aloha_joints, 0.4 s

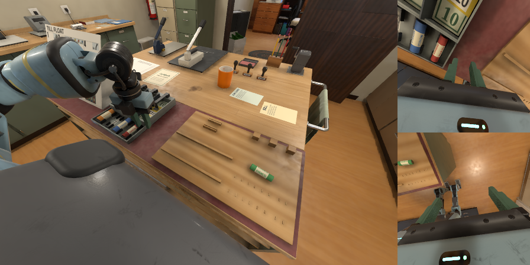R joints 25 127 37 126 137 -90 49, 322 -288 257, 0 0 -100, 0 -100 0, 110. L joints 128 83 -92 128 -84 96 65, 371 384 68, 0 1 -100, 34 -94 -1, 28. Torso joints 383. Base. Head 32 49. Camera 190 41 402, 56 35 -75, 52 -85 0
[2.241, 1.456, -1.601, 2.241, -1.471, 1.673, 1.137, 0.26, 0.438, 2.214, 0.639, 2.196, 2.393, -1.565, 0.861, 1.00, 0.383, 0.000, 0.000, 0.000, 0.551, 0.851]

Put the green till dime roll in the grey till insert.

[2.255, 1.272, -1.621, 2.273, -1.451, 1.632, 1.538, 0.26, 0.438, 2.212, 0.639, 2.197, 2.393, -1.566, 0.861, 1.00, 0.383, 0.000, 0.000, 0.000, 0.549, 0.850]
